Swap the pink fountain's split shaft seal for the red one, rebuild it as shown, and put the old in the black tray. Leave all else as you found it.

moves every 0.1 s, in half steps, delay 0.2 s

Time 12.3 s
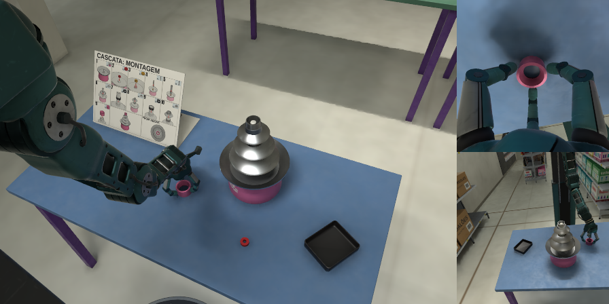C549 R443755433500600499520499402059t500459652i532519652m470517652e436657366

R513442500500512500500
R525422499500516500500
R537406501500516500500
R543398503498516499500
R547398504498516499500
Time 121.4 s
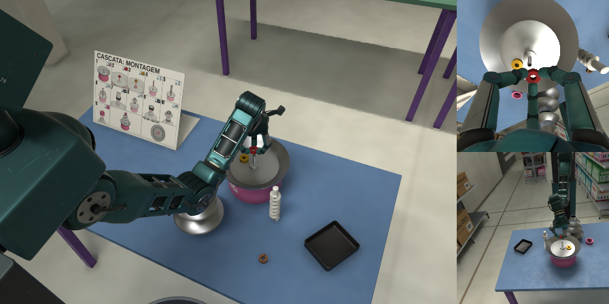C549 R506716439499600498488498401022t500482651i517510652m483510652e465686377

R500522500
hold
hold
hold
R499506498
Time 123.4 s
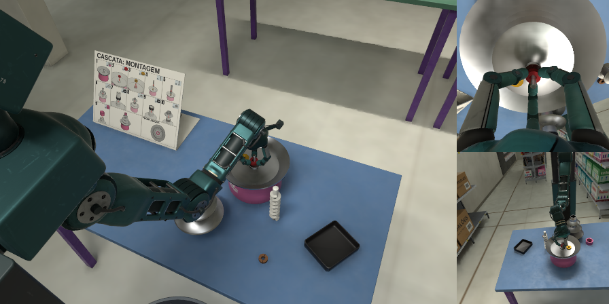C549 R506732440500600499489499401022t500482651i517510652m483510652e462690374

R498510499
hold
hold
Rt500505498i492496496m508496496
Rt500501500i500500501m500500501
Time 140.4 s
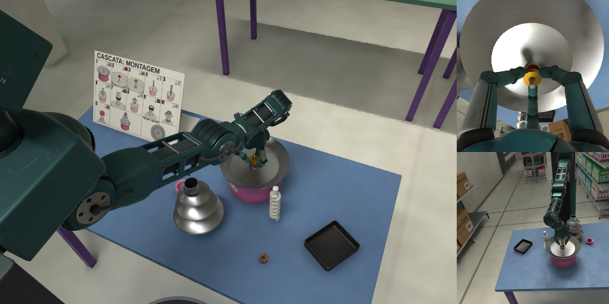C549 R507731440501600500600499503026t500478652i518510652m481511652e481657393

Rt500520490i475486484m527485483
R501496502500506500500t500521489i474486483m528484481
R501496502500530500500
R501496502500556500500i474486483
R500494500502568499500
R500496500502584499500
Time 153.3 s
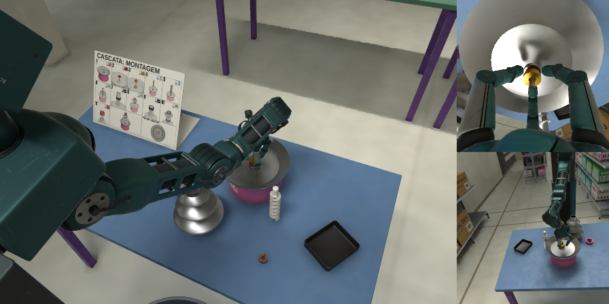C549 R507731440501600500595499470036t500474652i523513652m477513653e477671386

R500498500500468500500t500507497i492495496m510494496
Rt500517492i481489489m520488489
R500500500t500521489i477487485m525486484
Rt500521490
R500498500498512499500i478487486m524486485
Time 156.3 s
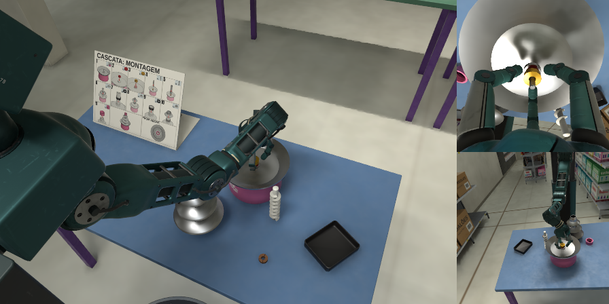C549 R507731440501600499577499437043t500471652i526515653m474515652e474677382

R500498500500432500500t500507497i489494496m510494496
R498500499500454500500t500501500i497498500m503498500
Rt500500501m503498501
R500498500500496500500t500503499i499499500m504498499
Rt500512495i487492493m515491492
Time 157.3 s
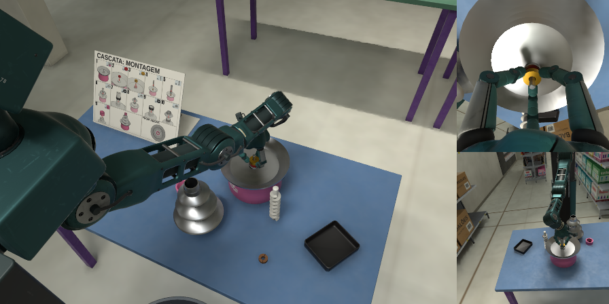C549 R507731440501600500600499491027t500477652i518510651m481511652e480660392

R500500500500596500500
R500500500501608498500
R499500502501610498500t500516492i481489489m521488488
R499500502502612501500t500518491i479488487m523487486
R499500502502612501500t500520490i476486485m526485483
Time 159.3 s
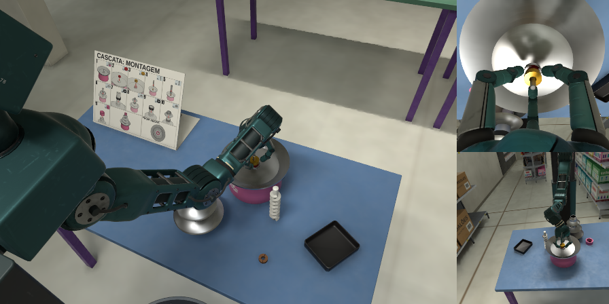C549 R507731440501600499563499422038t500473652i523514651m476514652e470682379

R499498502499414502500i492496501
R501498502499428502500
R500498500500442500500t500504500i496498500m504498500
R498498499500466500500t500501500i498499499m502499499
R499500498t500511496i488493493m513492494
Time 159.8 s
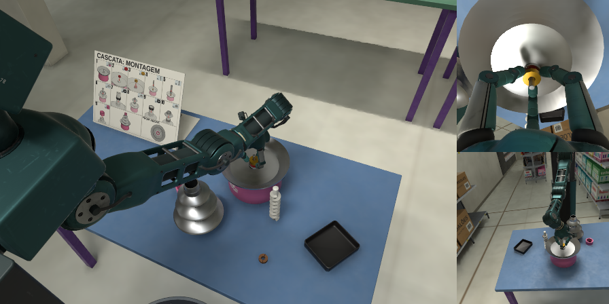C549 R507731440501600500600499493031t500475652i519511653m478512653e479663390

Rt500517492i479488487m521488488
R501500498500500500500
Rt500515493i480489489
Rm519489490
hold
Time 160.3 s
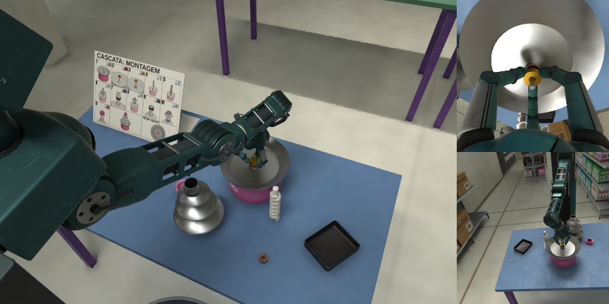C549 R507731440501600500600499503027t500478652i517510652m481511651e481658393

hold
R500498500500520500500
R500498500500548500500
R498498499500564500500
R500498500500576500500
R500500500500592500500t500516492i480488488m520488489
R498498499500606500500t500515493i481488489m519489489
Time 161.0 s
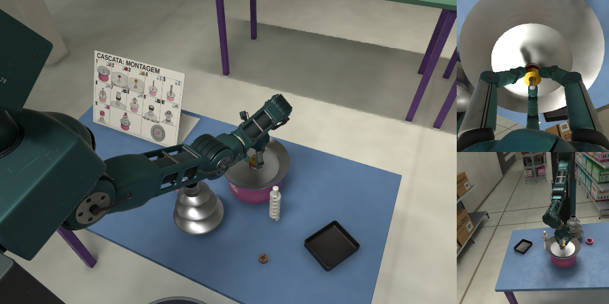C549 R507731440501600500597499474027t500478652i517510652m481511652e478668388

R498498499500612500500t500516492i480488488m520488488
R498498499501612498500t500518491i477486486m523487486
R498498499501612498500t500520490i475485484m526485484
R498498499501612498500t500521489i473484482m527485483
R498498501501612498500
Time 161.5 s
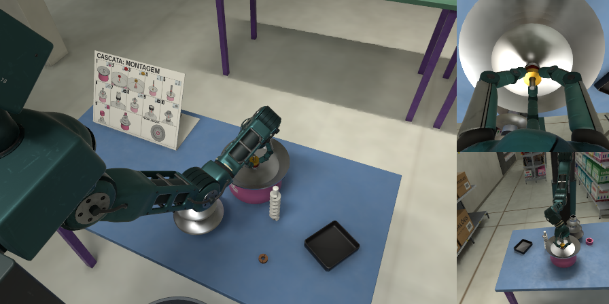C549 R507731440500600498535498406026t500478651i517510652m481511652e468685377

R498498501501592498500t500512495i484491492m516491492
R497498503501548498500t500501500i498499500m502499500
R497500503500516500500t500499500i501500500m499500500
Rt500498500i501500500m499501500
R499500502498480499500t500498499i501500499m498501499
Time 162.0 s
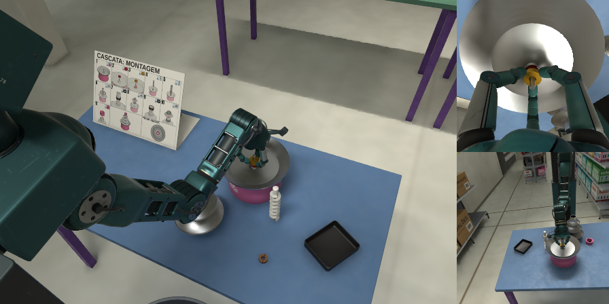C549 R507731440500600499455499411027t500478652i518510652m480511652e459691374

R499502502498438499500t500497500i501501499m498501500
R500502500500406500500t500496500i505503499m496502500
R502500501500394500500t500496501i506503500
R502498501500394500500t500497501i505503500m497502501
R502500501500394500500t500498501i502501501
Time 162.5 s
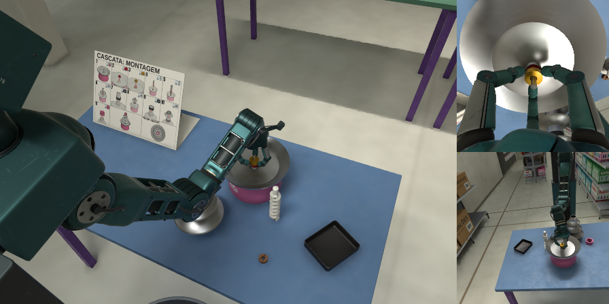C549 R506732440500600499491499400035t500474651i522513652m478513652e463689375

R502500501501392502500
R502498501501394502500t500499500
R502498501500396500500t500505500i496498500m505497500
R500500500500398500500i491495500
R500500500500414500500t500505500i495497500
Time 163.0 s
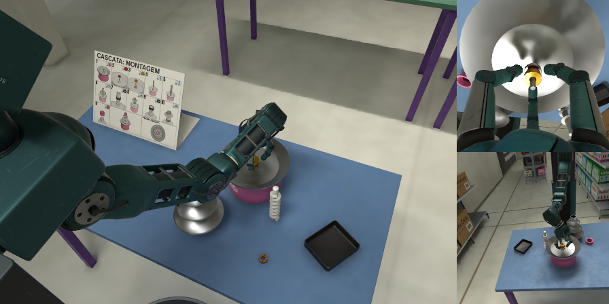C549 R507731440501600500578499437043t500471653i526515653m475515653e474677382

R498498499500452500500t500505500i495497500m505497500
R498498499500484500500t500502500i497498499m503498499
R500500500t500510496i487493494m513492494
Rt500514493i482490490m518489489
Rt500516492i480489488m521488488
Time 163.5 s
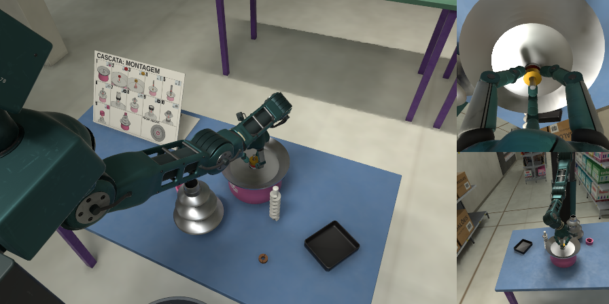C549 R506731440501600500600499492031t500476653i520511653m479512653e479663390

R500498500500512500500
R500498500500546500500
R500498500500578500500i482490490
R500498500500592500500
R500498500500594500500t500516493i481489490m521488488
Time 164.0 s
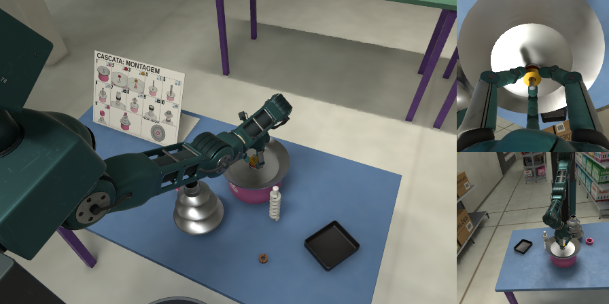C549 R507732440501600500598499478027t500478652i518510651m480511652e478667388

R498498499500594500500t500515493i482490490
R498500501502594501500
R498498501502594499500t500516493i481489490
R499498502501592498500t500517491i478488487m524486485
R499500502500594500500t500519490i475486484m526484483
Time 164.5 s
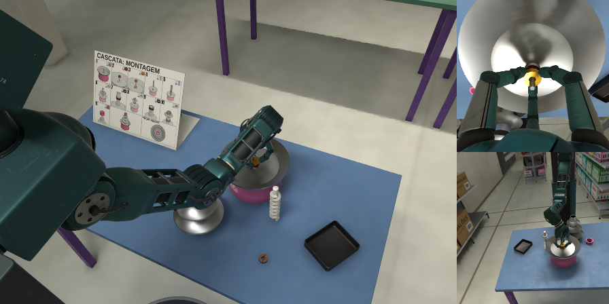C549 R507732440500600499547499412027t500478652i518510652m481511652e470683378

R499498502500582500500t500520489i474485482m528483481
R499498502501548498500t500520490i473485482
R499500502501518498500
Ri473485483
hold
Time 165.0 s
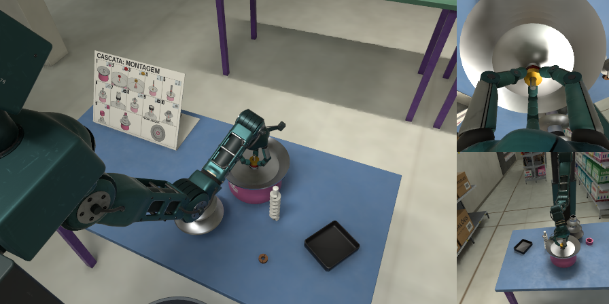C549 R507732440500600500479500402026t500479651i518511652m481511652e462690374

R499498502498510499500
R499498502498536499500
R499498502500550500500
R498500499500534500500t500517491i472485482
Ri472485482
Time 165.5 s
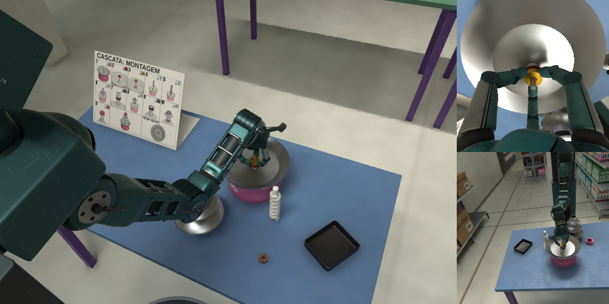C549 R507731440500600500467500405026t500481651i519511652m480512652e460690374

Ri471485481m530483480
Ri471485481m530484480
Rt500511495i480490489m521489489
Rt500503499i495497498m505497498
Rt500499500i501500500m499500500
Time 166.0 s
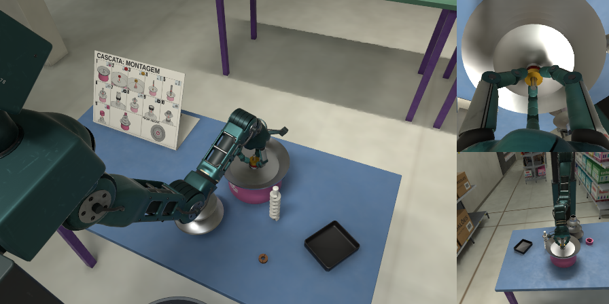C549 R507731440500600500454500411026t500481651i519511652m480511652e459691374

Rt500499500m499501500
Rt500498500i501501500m498501500
Rt500498500i501501500m498501500
Rt500492500i506503499m494503500
Rt500492501i507504500m495503500
Rt500493501i505503500
hold
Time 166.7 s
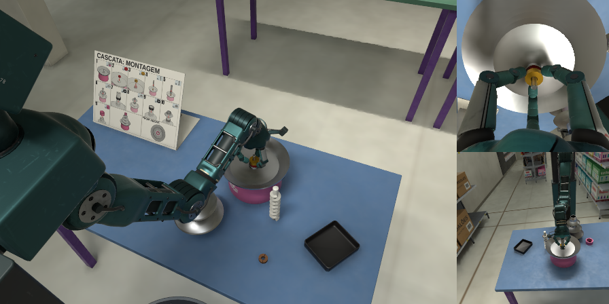C549 R507731440500600500454500411034t500477651i522513653m477513652e459691375

hold
Rt500499500
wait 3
R500492500e502490501
R500480500e502478501
R500468500e502466501
R501458498e502458501
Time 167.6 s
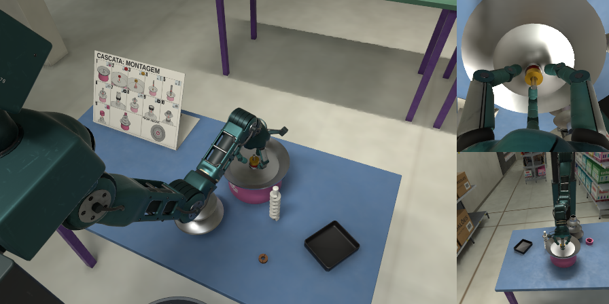C549 R507731440500600500454500411046t500469652i527516652m473516652e459690375

R500450500e501454502
R500446500e503454503
R500450500e501456502
R500456500e501456502
R500458500e502456501
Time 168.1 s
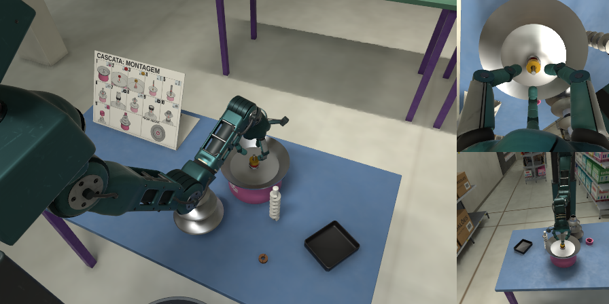C549 R507719440500600500454500411046t500469652i527516652m473516652e459679375

R500458500e502456501
R500458500e502456501
R500458500e500456500
R500456500e502456501
R500458500e500456500
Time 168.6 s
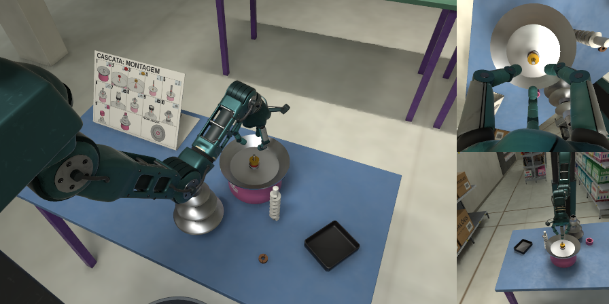C549 R507707440500600500454500411046t500469652i527516652m473516652e459668375

R500454500e501456502
R498456499e502458501
R500458500e500458500
R500460500e500456500
R500464500e500456500
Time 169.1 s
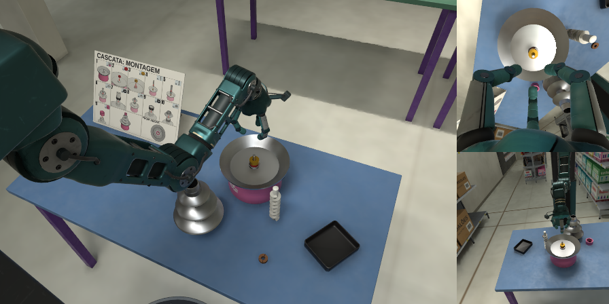C549 R507695440500600500454500411046t500469652i527516652m473516652e459656375

R500474500e498464499
R500488500e500480500
hold
hold
R500498500
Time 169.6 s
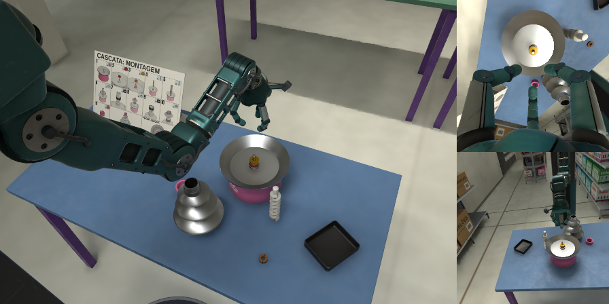C549 R507688440500600500454500411046t500469652i527516652m473516652e459646375

hold
hold
R501492496
R502480492500496500500
R510470474500490500500
R519464451499482502500
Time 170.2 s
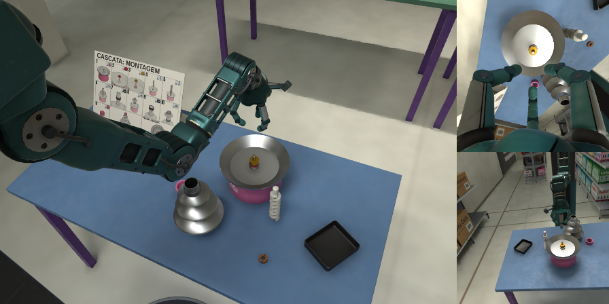C549 R507687440500600500454500411046t500469652i527516652m473516652e459647374

R528478427499476502500t500504500i496498500m504498500
R536504410500470500500
R535532406500468500500i496498500m504498500
R531554413498468501500t500505498i492495497m508495497
R527568425498468501500t500501500i499499500m501499500
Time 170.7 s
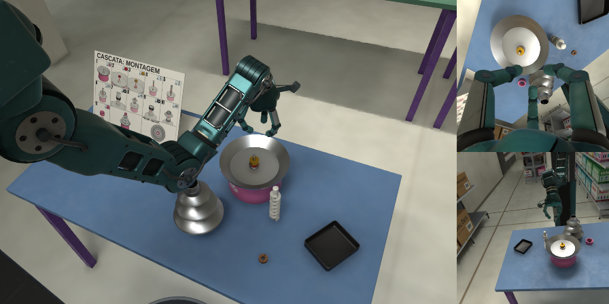C549 R512682425500600500471500404041t500472652i525514652m475514652e462649367

R525578432500470500500t500506498i491495497m508495497
R521580444500472500500t500499501i503502501m497502501
R517576459500474500500
R509562476500478500500i505503502m495503502
R503542490500486500500t500498501
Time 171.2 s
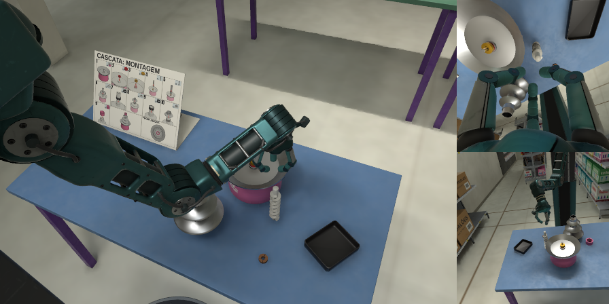C549 R519700405500600499499499400027t500477651i518510651m482510651e463653355

R501528498
R500526500
R500518500
R500508500
hold
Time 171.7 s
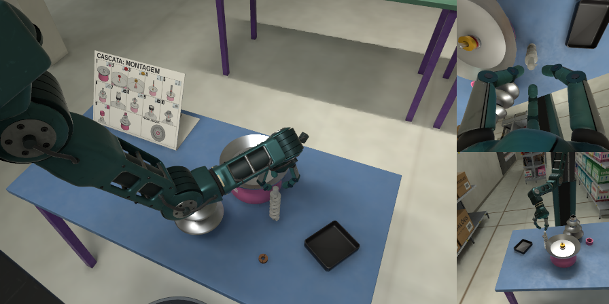C549 R521712402499600499510500400037t500474652i523513653m477513652e464652354

hold
R499502502
R498510506
R500520508
R500532506
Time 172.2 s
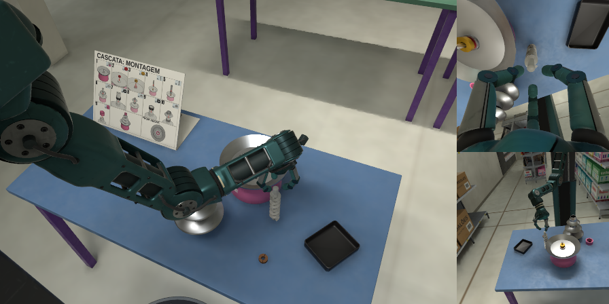C549 R521714402500600499510500400037t500474652i523513653m477513652e464652354

R499538504
R499534502
R502522501
R502512501501498498500
hold
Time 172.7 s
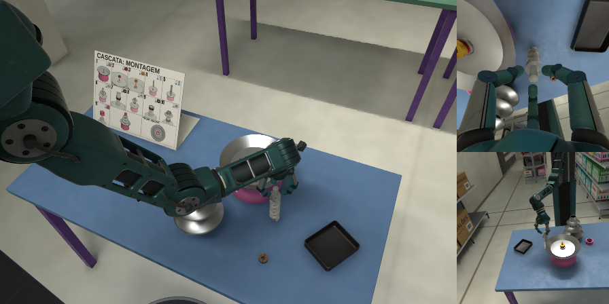C549 R521722403499600499510499400037t500474652i523513653m477513652e465652355

R498502499500500500500
Rt500503500i497498500m502499500
R501500498t500505500i495497500m504498500
Rt500505500
Rt500505500i495497500m504497500
Rt500505500i495497500m504497500
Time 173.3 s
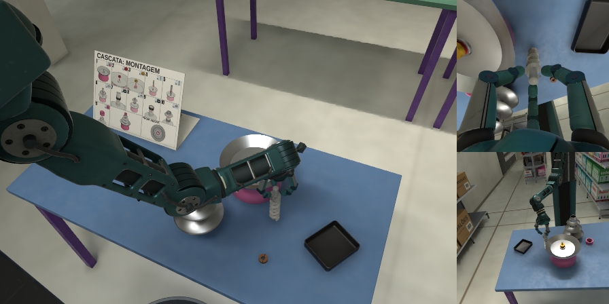C549 R521723403500600499510499401033t500476652i521512653m478513652e466651356

Rt500505500i495497500m504497500
Rt500505500i495497500m504497500
Rt500505500i495497500m505497500
Rt500505500i495497500
Rt500501499i498499499m501499499
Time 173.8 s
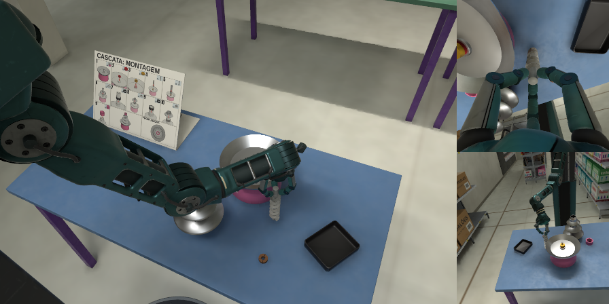C549 R521723403500600499510499401018t500484652i514508653m484509653e466651355

Rt500506496i491495494m508495495
Rt500512493i484491489m516491490
R499498502t500516491i479488486m521488487
R500490500t500515492
R498480499m519489488
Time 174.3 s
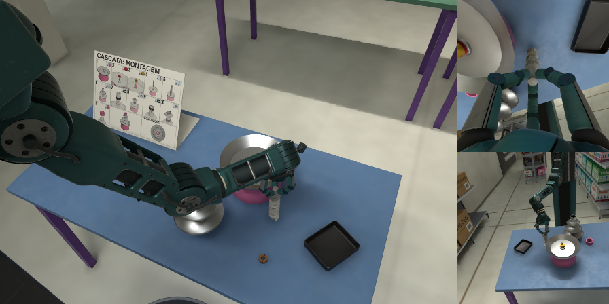C549 R521723403500600499510499401012t500486652i512507652m486508652e466651355

R499476498
R498478499i481489488
hold
R499496502
hold
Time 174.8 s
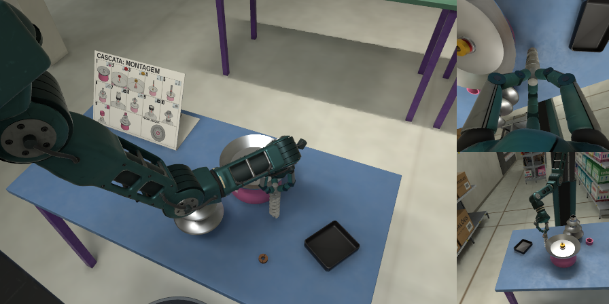C549 R520718403500600499510499401011t500487651i511506652m487508652e465652355

hold
R502486501
R502468501
R500440500
R497416497500502500500
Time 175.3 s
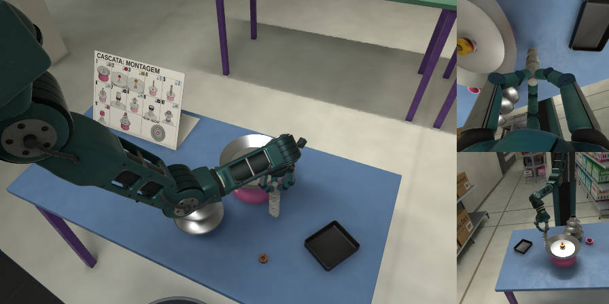C549 R520717403500600499510499401011t500487651i511506652m487508652e465652355

R491400495
R483394495
R474396511
R469404534
R464420564
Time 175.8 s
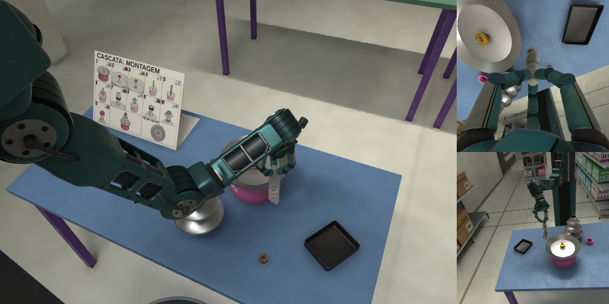C549 R519695403501600500509500400011t500487651i511506652m487508652e464653355

R463440587
R467468603
R473490611
R475508601
R481520582
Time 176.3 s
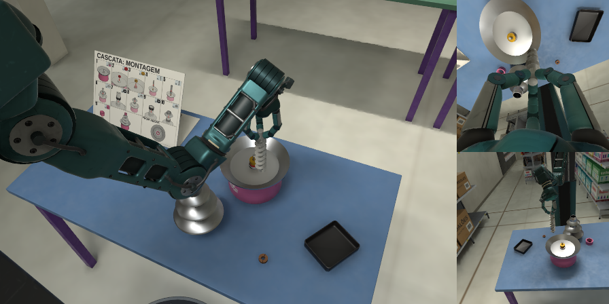C549 R510676421500600499509499400011t500487651i511506652m487508652e466648366

R490526553
R496524526
R500522508
R501522502
R502514501
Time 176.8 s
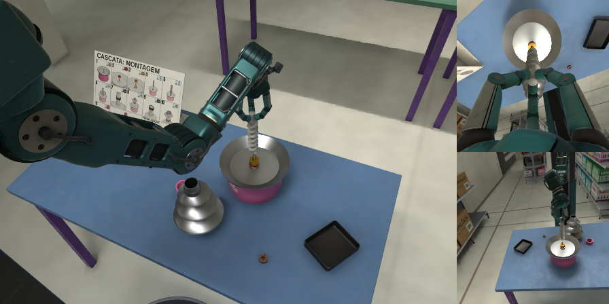C549 R506681439500600499509499400011t500487651i511506652m487508652e465643376

hold
R500500500
hold
hold
R501504498
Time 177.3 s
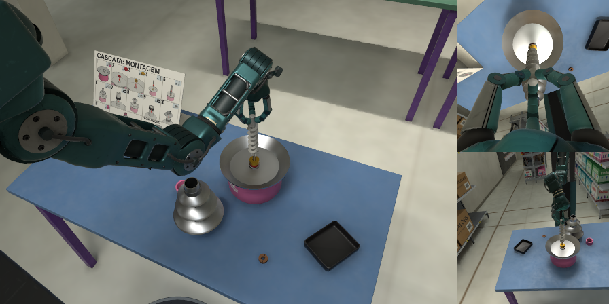C549 R506684440500600499509499400011t500487651i511506652m487508652e465643375

R502508499
R502512501
R502512501m519488488
R500508500
hold
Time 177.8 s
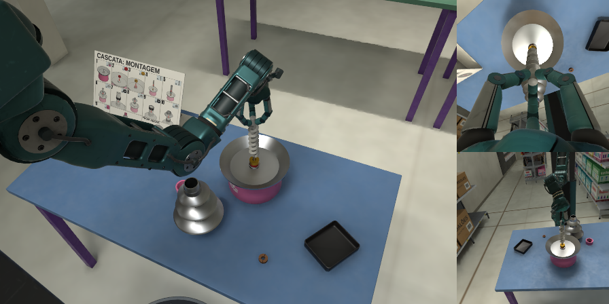C549 R507686440500600499509499400011t500487651i511506652m487508652e465643375

hold
R500504500
R500508500
R498512499
R498512499
R500512500
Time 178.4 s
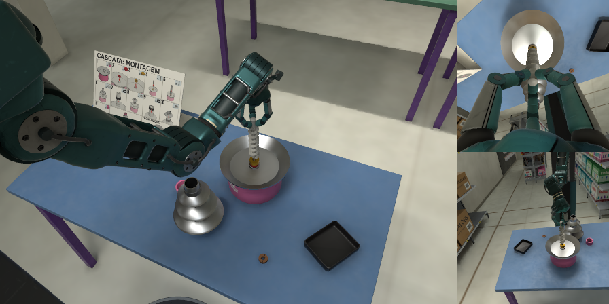C549 R507687440500600499509499400011t500487651i511506652m487508652e465644375

R500510500m519488488
Rm519488488
Rm519488488
R500500500m519488488
Rm519487488
